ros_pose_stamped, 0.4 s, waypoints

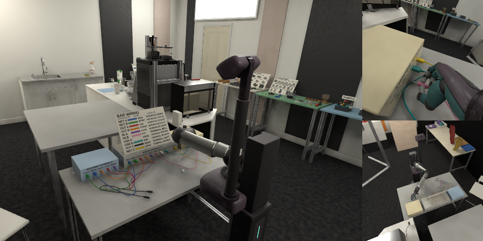R 683 -260 37, 40 -1 -92, -2 -100 0, 0, tips 18 35 106, 19 55 108, 6 45 63, -10 43 56, -22 42 50. Base. Camera -608 924 901, 73 -59 -34, -62 -79 4
pose: {position: {x: 0.6829, y: -0.2602, z: 0.0367}, orientation: {x: 0.979, y: -0.011, z: 0.203, w: 0.004}}
gripper: {position: 0.0003}
thumb: {thumb_x: 0.0178, thumb_y: 0.0348, thumb_z: 0.1064}
index: {index_x: 0.0193, index_y: 0.0554, index_z: 0.1082}
middle: {middle_x: 0.0065, middle_y: 0.0447, middle_z: 0.0625}
ring: {ring_x: -0.0102, ring_y: 0.0431, ring_z: 0.0559}
little: {little_x: -0.0220, little_y: 0.0417, little_z: 0.0505}
base: {forward: 0.0000, left: 0.0000, turn_left: 0.000}

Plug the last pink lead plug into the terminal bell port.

pose: {position: {x: 0.6965, y: -0.2602, z: 0.0356}, orientation: {x: 0.979, y: -0.012, z: 0.203, w: 0.003}}
gripper: {position: 0.0000}
thumb: {thumb_x: 0.0208, thumb_y: 0.0528, thumb_z: 0.0954}
index: {index_x: 0.0220, index_y: 0.0384, index_z: 0.0962}
middle: {middle_x: 0.0065, middle_y: 0.0445, middle_z: 0.0632}
ring: {ring_x: -0.0104, ring_y: 0.0433, ring_z: 0.0559}
little: {little_x: -0.0214, little_y: 0.0413, little_z: 0.0508}
base: {forward: 0.0001, left: -0.0001, turn_left: 0.000}
